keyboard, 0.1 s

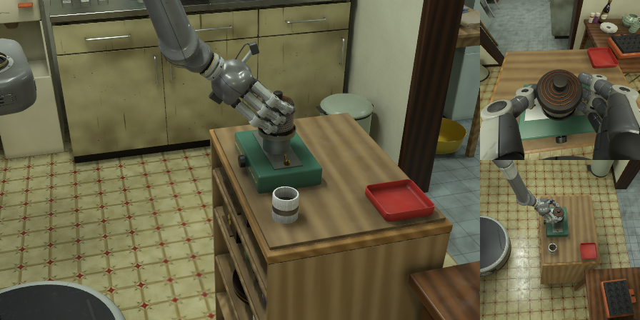R 84 633 1299, 78 61 11, 13 1 -99, 74, tips 0 -51 176, 30 41 178, 0 47 178, -30 44 178. Camera 803, 0 51 86, 100 0 0

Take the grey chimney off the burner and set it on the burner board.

> r8 x16 thumb 0 3 -1 index 0 -3 0 middle 0 -4 -1 ring 0 -4 -1
